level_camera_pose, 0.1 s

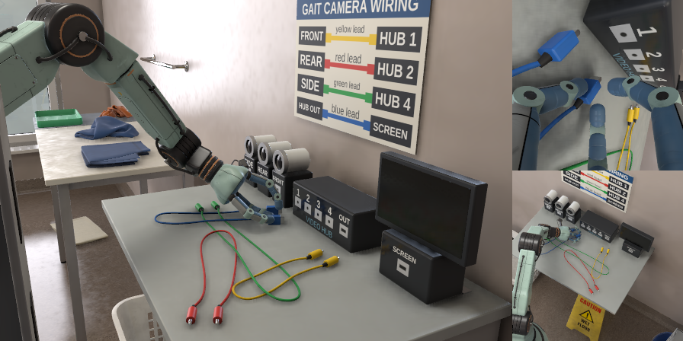R 34 398 991, 81 55 -18, 25 -61 -75, 25, tips 0 -20 146, 18 10 146, -18 11 147. Base. Camera 427, 0 29 96, 100 0 0
R509600498581555482525439425025t500500500i500500500m500500500 B500500500

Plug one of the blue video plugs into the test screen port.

R509600498581556483525440424010t500506499i495496499m506497499
